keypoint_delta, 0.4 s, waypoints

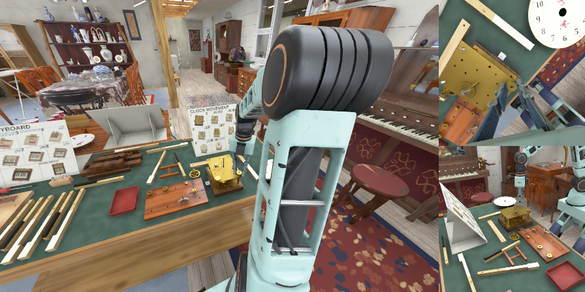R 92 482 482, 0 100 0, 95 0 -31, 25. Base. Camera 603, 0 58 81, 100 0 0

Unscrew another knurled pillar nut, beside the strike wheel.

R500500499486501506515501496 B499500500
